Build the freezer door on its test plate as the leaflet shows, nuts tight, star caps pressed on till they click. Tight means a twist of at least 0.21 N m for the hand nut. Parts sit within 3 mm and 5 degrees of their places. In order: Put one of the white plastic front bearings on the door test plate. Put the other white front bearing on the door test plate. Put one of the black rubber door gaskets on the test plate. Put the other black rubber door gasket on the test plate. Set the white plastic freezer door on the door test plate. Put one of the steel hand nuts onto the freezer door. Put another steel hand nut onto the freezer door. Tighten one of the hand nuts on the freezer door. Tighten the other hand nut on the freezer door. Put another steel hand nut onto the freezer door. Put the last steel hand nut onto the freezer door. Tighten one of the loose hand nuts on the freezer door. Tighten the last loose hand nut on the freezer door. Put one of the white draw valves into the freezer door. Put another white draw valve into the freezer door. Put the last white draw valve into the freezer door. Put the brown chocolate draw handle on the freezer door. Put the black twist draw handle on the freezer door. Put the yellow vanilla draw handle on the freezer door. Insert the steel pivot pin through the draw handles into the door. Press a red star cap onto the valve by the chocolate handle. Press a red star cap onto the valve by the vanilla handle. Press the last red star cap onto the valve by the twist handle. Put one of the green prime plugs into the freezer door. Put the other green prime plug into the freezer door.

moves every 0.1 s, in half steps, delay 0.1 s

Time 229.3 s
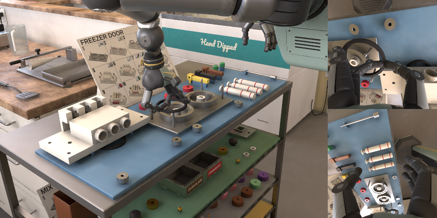C525 R588592591501600500562499422100t500441645i523558646m500558646r477557647e659504600 L497618508508599506422510438000t500513629i523408638m500495631r477407638e472519441

L560500608
L558500607e535502617
L558500605
L557500603
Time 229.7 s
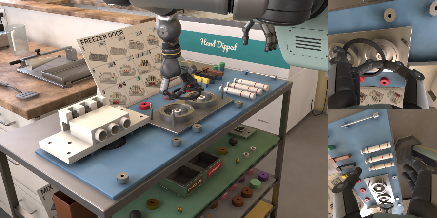C525 R588592591500600500562500422100t500441645i523558646m500558646r477557647e659504600 L511618532509599506422510438000t500513629i523408638m500495631r477407638e479521467

L553508590
L543514571
L526524541
L508526512
